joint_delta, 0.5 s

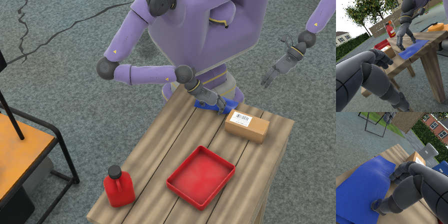R joints 11 56 -37 132 32 -55 21, 367 -208 816, 3 3 -100, 81 59 5, 63, tips 31 0 105, 26 79 107, 7 79 107. L joints 102 34 -133 108 10 7 84, 410 54 867, -15 -32 -94, -34 91 -26, 83, tips 17 11 104, 26 -92 107, 7 -92 107. Torso joints 329. Camera 1289 -881 2112, -58 30 -75, 52 85 -6

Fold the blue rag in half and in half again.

R591588442411768618212499t497501500 L501500500500500500500500
